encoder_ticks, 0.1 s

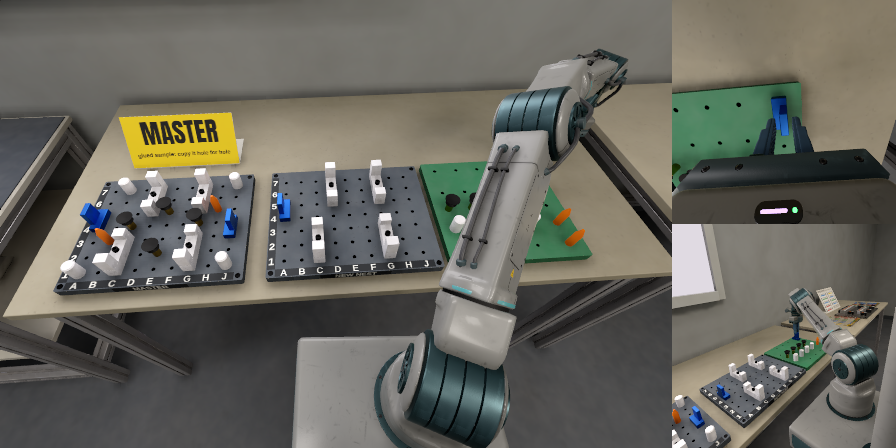R joints 22 60 -36 51 32 76 -53, 614 -399 82, 1 0 -100, 5 -100 0, 23. Torso joints 494. Base. Head -1 54. Camera -4 149 645, 58 -1 -81, -1 -100 0
2293,2731,1640,2633,2411,2914,1447,23,494,0,0,2048,2038,2668

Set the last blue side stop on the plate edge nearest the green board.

2292,2741,1646,2647,2413,2890,1442,23,494,0,0,2048,2037,2667
